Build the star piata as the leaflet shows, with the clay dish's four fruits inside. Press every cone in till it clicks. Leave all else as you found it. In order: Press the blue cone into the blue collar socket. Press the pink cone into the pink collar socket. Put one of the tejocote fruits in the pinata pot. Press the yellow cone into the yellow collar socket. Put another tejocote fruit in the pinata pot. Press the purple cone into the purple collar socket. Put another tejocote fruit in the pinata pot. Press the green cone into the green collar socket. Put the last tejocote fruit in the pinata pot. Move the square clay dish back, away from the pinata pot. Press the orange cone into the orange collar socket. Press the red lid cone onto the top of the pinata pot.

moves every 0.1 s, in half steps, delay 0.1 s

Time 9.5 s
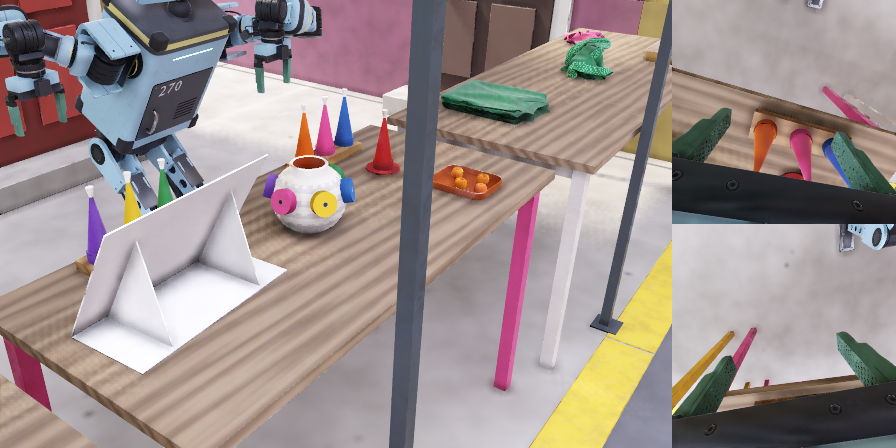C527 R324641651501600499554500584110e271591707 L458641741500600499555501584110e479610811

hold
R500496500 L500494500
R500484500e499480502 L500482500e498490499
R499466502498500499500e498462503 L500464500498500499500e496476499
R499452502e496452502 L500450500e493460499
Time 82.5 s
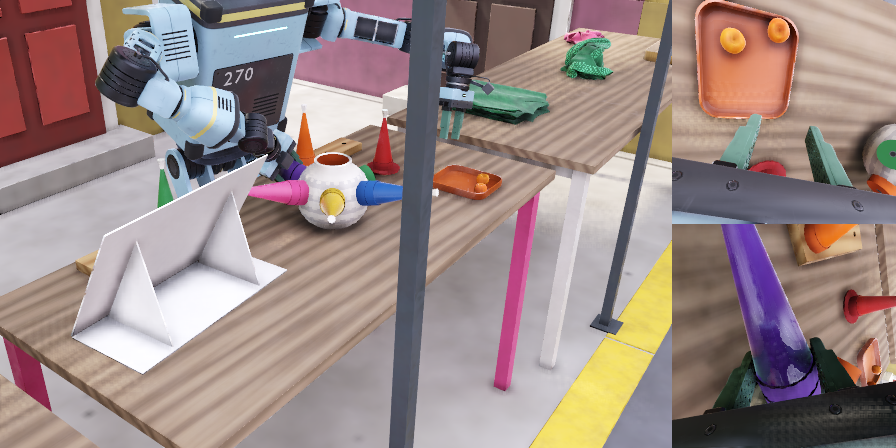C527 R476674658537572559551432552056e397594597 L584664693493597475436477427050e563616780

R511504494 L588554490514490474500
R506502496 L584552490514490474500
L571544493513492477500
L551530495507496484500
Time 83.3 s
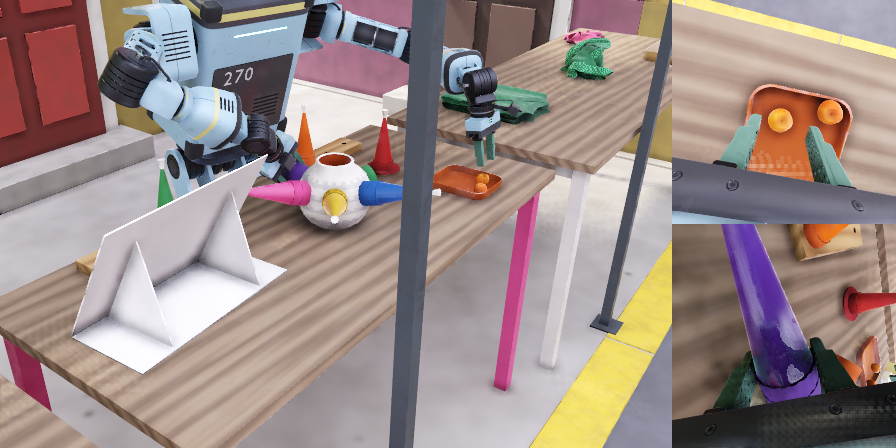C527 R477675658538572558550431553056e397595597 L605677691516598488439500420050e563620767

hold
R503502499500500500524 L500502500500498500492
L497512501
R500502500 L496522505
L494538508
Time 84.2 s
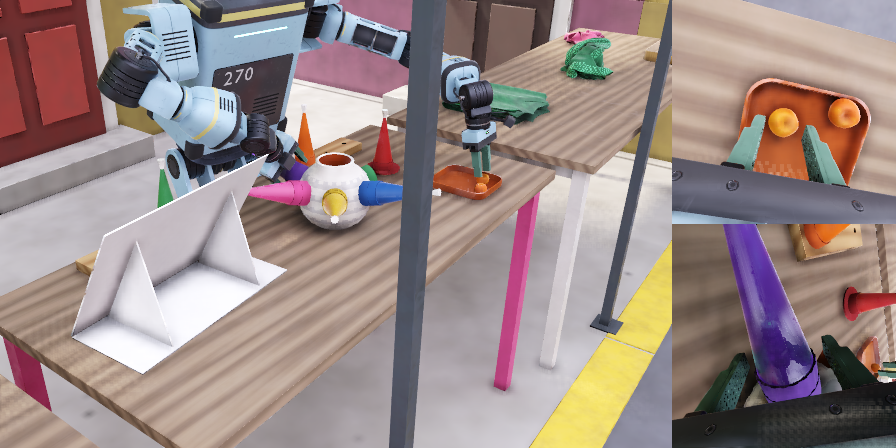C527 R477674657538572558550432553080e396594597 L604688692516598488440500420042e562623767

R467452467502504501504e444466503 L502520496498502499488
R457446465505510502500e429462507 L503510499
R449448468508516506500e414474511 L502506501500500500500
R446456473512522508500
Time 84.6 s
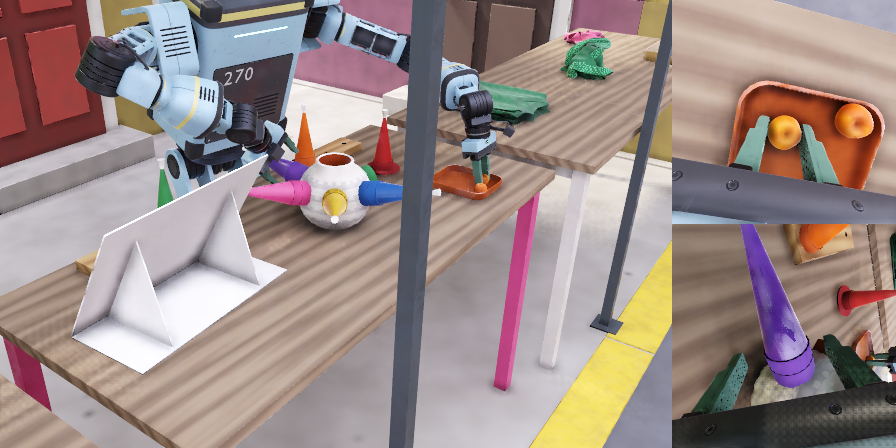C527 R470665651539572558553431550084e384588598 L605693691516598487439500420033e561625766

R448464479514526508500
R447468480516530509500 L499498502
R449472481517530510500 L499486502
R448472483520530509500 L496464498
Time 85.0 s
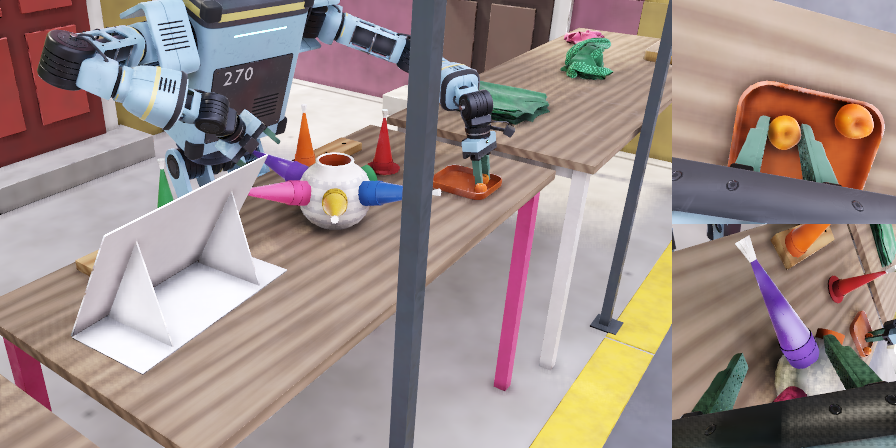C527 R457656645547568556566431528084e358588604 L604692692516598488440500420032e561624766

R450474484521530507500 L488446492
R451476482521530507500 L471440482501500503500
R454478481519528506500 L453446474
R455478479520528505500 L436454462502500505500
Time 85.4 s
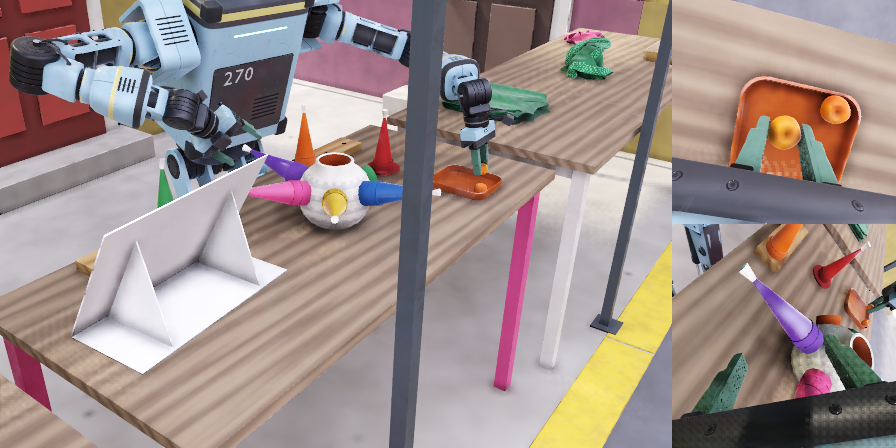C527 R447651642555563555573432505084e343593612 L601683690516598488440500420032e562621767

R455478479523528504500 L421462455501500507500
R455478479523530504500 L411464448501500507500
R457480478523528504500 L410466448502500505500
R456484476523528504500e457540570 L408468447504502506500
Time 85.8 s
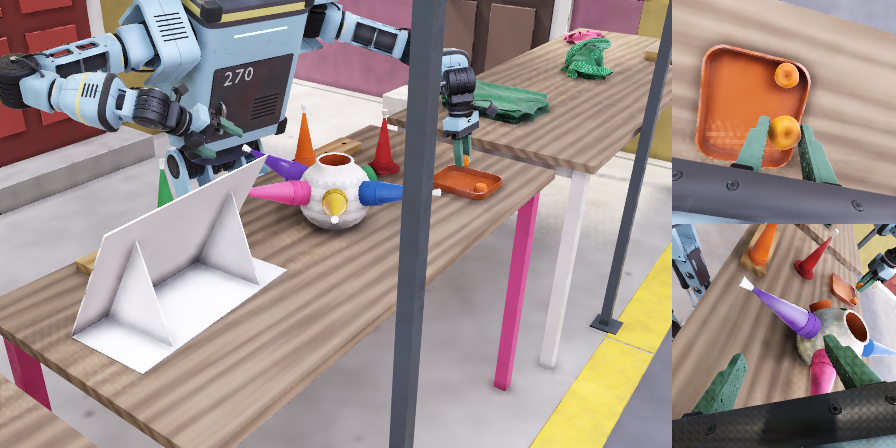C527 R436645637566556550573436475084e324609632 L583673679511599489440498420032e563620760

R456488471523528504500 L407466449504502506500
R456494471523528502500 L407466449504500506500
R456500471523528502500 L406466450502500505500
R457506469524528500500 L406464450502500505500e486488439
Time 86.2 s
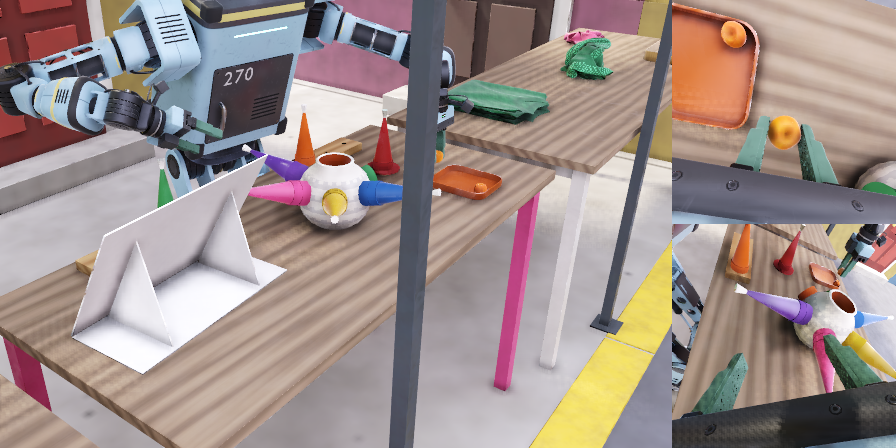C527 R427643631574550545567443452084e319615643 L565667670508599491439498421032e561620751

R459512470524528500500 L406464450504500506500e483486435
R461520469525528498500 L406466450504500506500
R464526473525526498500 L405468452
R466532478524526496500 L408462451503500503500
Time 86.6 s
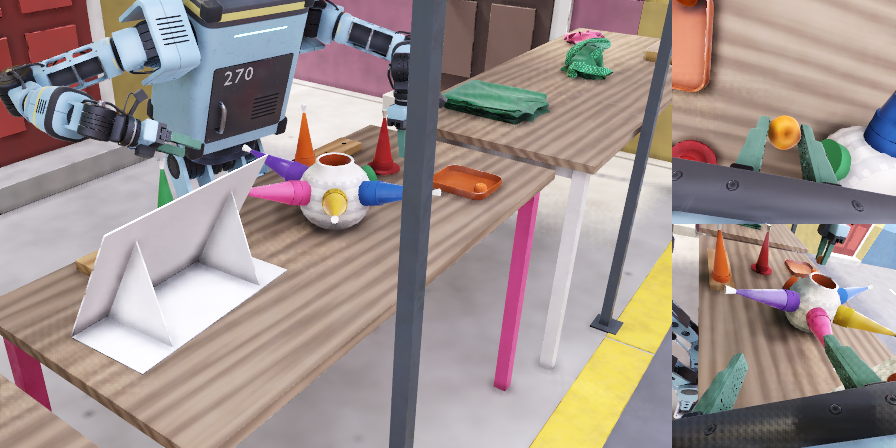C527 R418646625583542537555454430084e315619655 L545659659504600493439497421032e558618737

R469538481524526496500 L409464454502500505500e470474431
R470542484526526496500 L414470458503500503500e472464437
R474544486526526496500e497512536 L419474461
R471548487525526494500e499514537 L420478463503500503500e463478441
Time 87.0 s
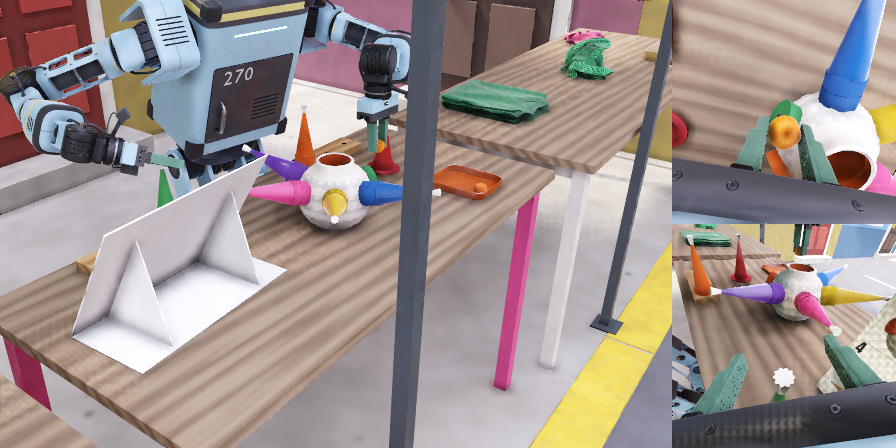C527 R411653621590533527538468413084e313623665 L526652649501600495439497421032e552612722

R470548489525526494500 L424482465503500503500e463468446
R467550491525526494500 L430488470504500502500e463470452
R467548491525526494500 L438494476504500500500
R468542494522524495500 L457498485
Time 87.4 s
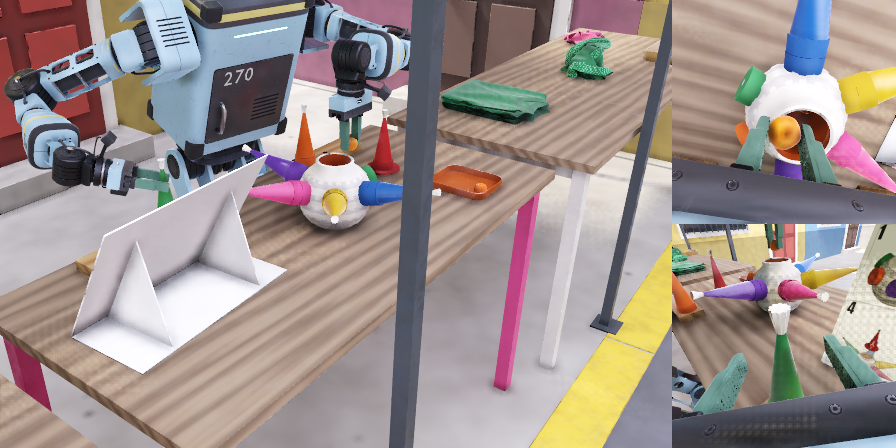C527 R403665618596524513517486402084e314628675 L507648641500600498439499420032e541606708

R473536496519520498500 L474500490
R481526498513514500500 L489498495500500500500
R489516499509508500500
R494508499504504500500 L500500500
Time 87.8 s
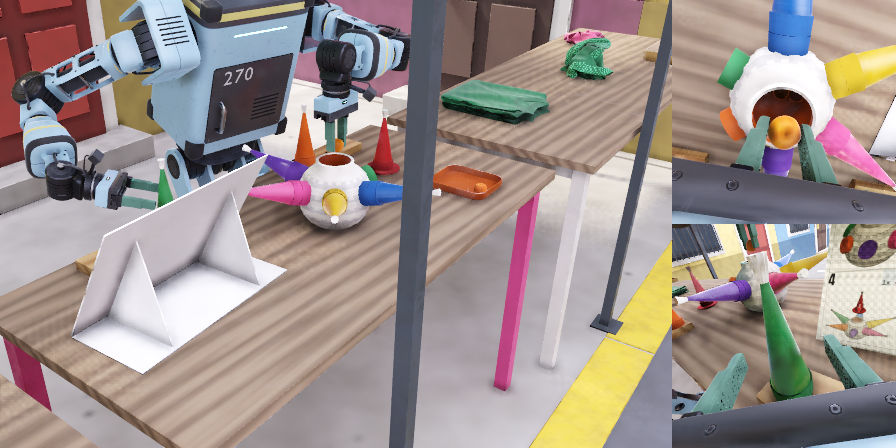C527 R398672617598521503503499400084e314630680 L502648639500600499440500420032e539606706

hold
hold
hold
R508506502500500500496 L500508500
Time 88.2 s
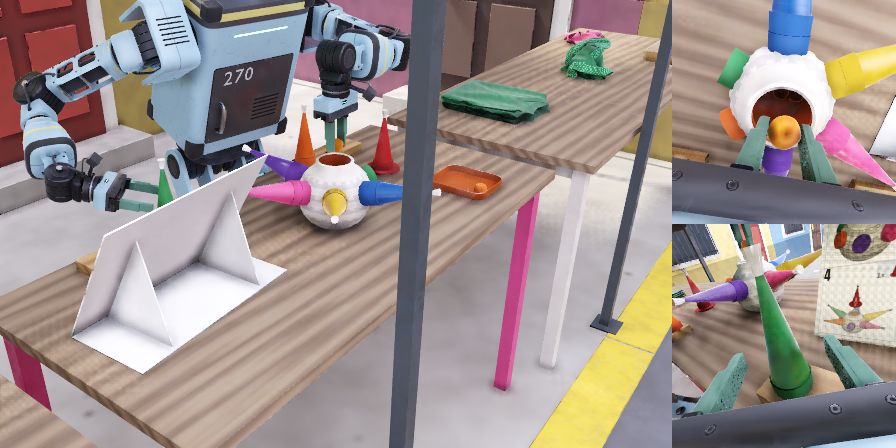C527 R398673617598521502502500400084e314630680 L502648639500600499439500420032e539606706

R516516503 L499520502502500501500
R527530504 L499540502
R534542502500500500494 L499556502
R531546503 L502568501
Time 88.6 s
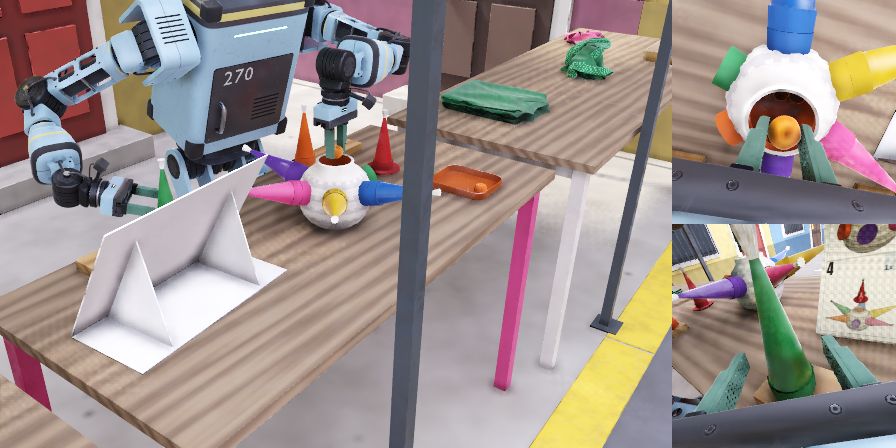C527 R403679618598520502502500400074e316634678 L502655639500600500440500420032e539610707

R525544503 L500572500
R517534501 L499572502
R509524500499500502470 L499566502
R504512500 L500550500
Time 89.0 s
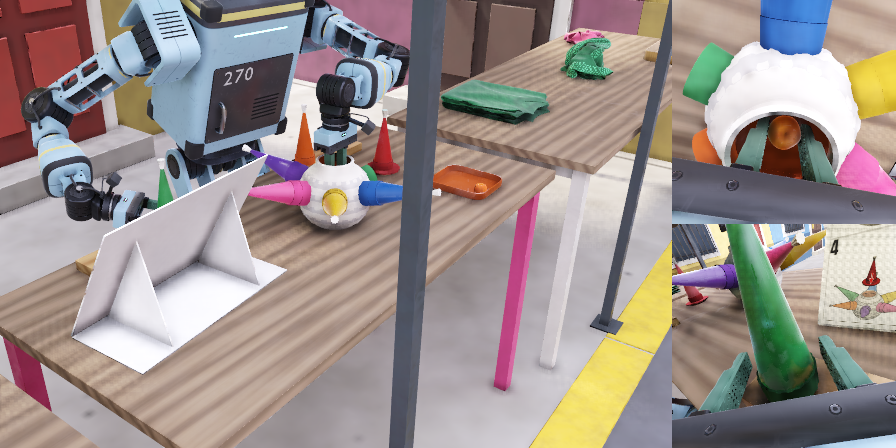C527 R407686618598521502502500400060e319639677 L502671639500600500440500420032e538617708

R500506500 L500532500
L499518502
L500508500500500500506
R500498500 L501504498
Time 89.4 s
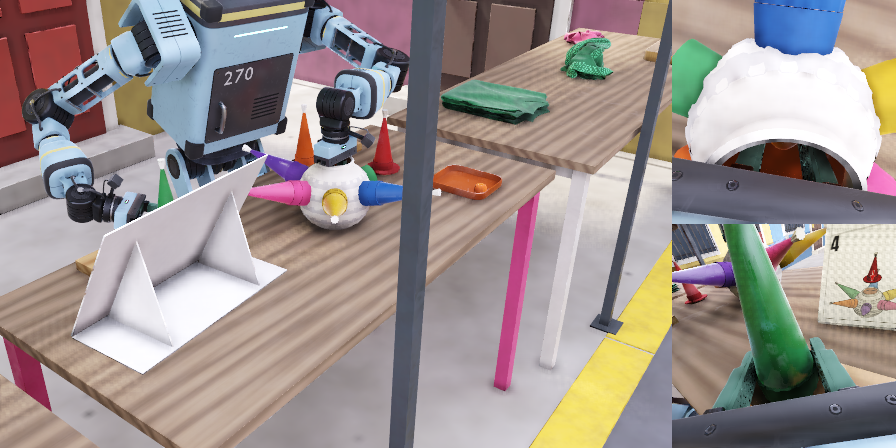C527 R407686618598521502502500400056e319640676 L502675640500600500440500420038e537620708

R500488500
R502470501 L500490500
R505458502500498500500 L500472500
R521456507502494501500e486472483 L500448500
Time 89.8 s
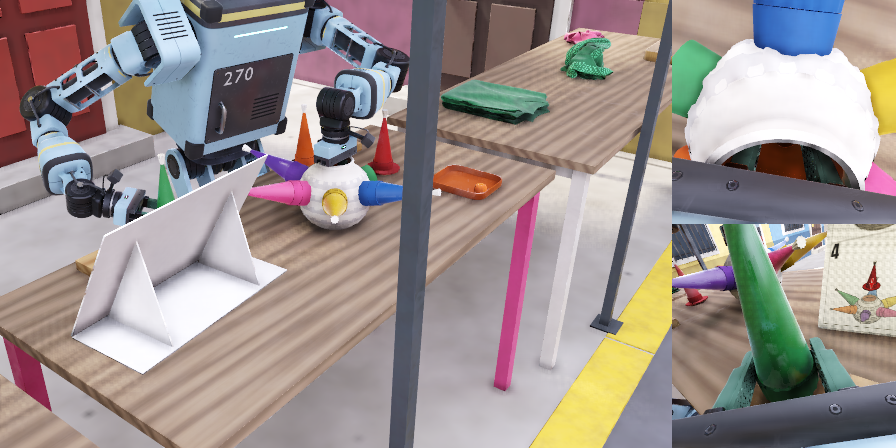C527 R408681619598521503503500400056e318636677 L502673639500600500440500420038e537619708

R536460512502490501500e490476469 L500426500
R558472518501486503500e497486453 L503408499
R575484523500482504500 L507402503
R587490526500478504500 L523416513498500504500
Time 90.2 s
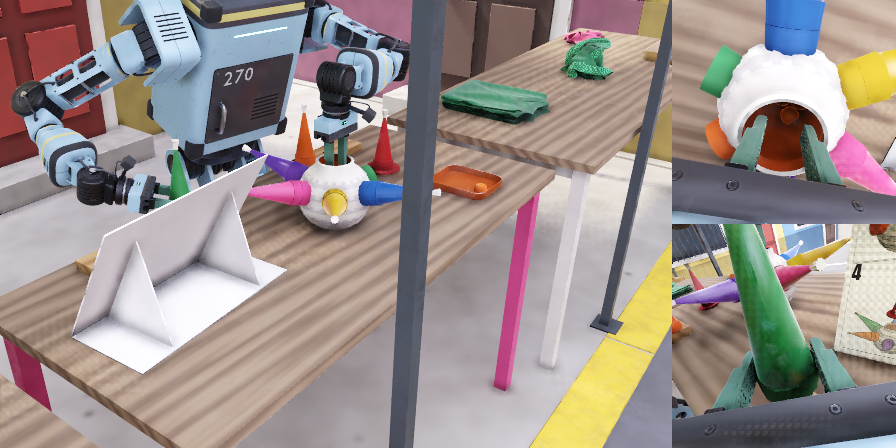C527 R417675621597523511511501401056e316633670 L503657639500600500440500420038e539612707

R592490529499476506500 L540436523495498506540
R594488534500476509500 L562462537491498509540
R594484541500476509500 L579480549491498511540
R585478545499478511500 L586492557490498513529
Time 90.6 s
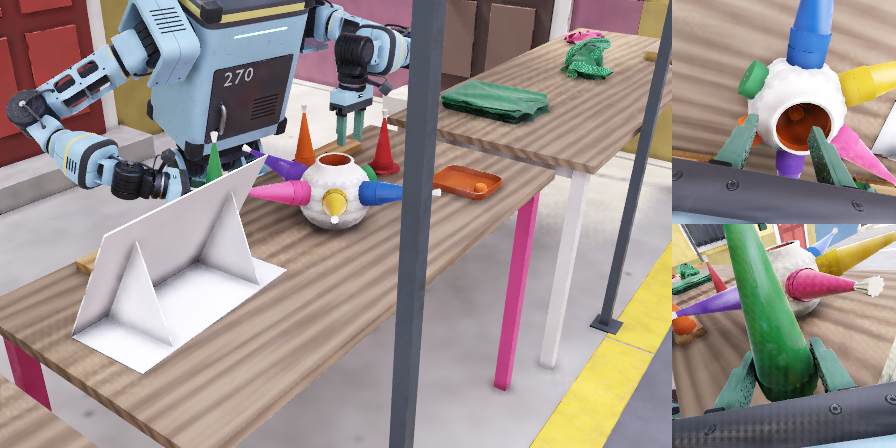C527 R440672630591528530530502405056e324632645 L515645647494600494441492420069e550607719

R574474545499480511500e547486416 L583496558490500513500
R562470542498480510500e547500436 L582496557488500512500
R557466539497482512500e550504444 L580496556489498510500
R556462537496484514500e553508447 L580498556489498510500
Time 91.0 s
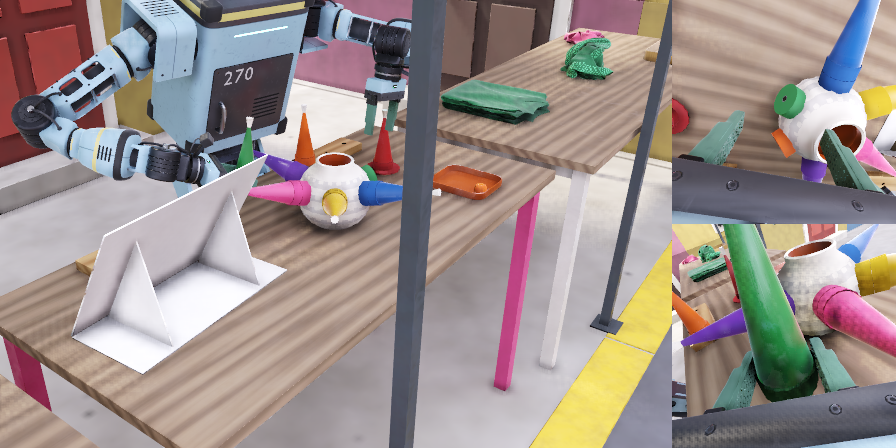C527 R453667638584535541542504409056e332631633 L531644658486598486442480421084e559609735

R557456535494484513500 L580494556488498512500
R557460535494486513500 L581498559488496512500
R560462536493486515500 L584494561488496512500
R563466540492488518500 L585494563486498511500
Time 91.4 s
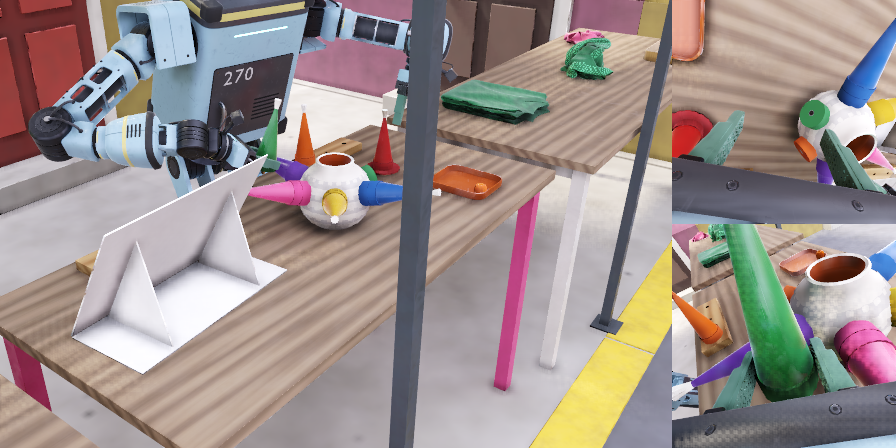C527 R467658647574546549553505415056e349637620 L550643672477594475447467422084e565611760

R566472543491490520500 L586496566486496511500
R565480545491492520500 L584496567486496511500
R562486546490494522500 L584496567486496511500
R564490547490494522500 L578496564486496511500
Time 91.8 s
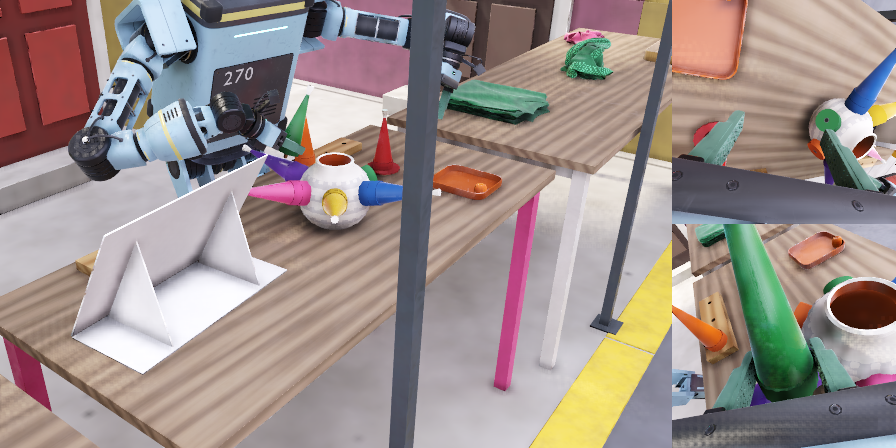C527 R479653655564558550557507418056e368643615 L566642685471589466451456425084e564612775

R566496543487494523500 L570496558487496509500
R569502536486496522500 L554496545490496507500
R573506529483496523500 L535498529494498504500
R577510520483498523500 L518500515
